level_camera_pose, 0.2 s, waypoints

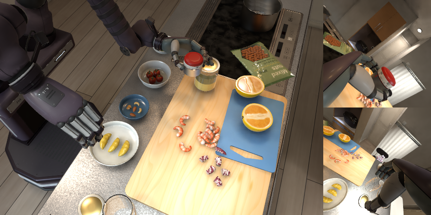R -190 534 317, 0 100 0, 91 0 -41, 82, tips 15 -7 140, 21 90 141, 4 91 141, -13 91 136, -27 94 121. L 107 647 620, 36 0 -93, -93 0 -36, 57, tips 17 0 140, 21 -73 141, 4 -73 142, -13 -114 135, -29 -112 117. Camera 874, 0 82 57, 100 0 0
R453633329500600500591500459082t500500500i500500500m500500500r500500500l500500500 L527662405536500407407500464057t500500500i500500500m500500500r500500500l500500500

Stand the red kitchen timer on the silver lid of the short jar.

R453633329501600500591499458082t500499500 L534662415536501407407501464043t500492500i500505500m500506499r500501500l500499500
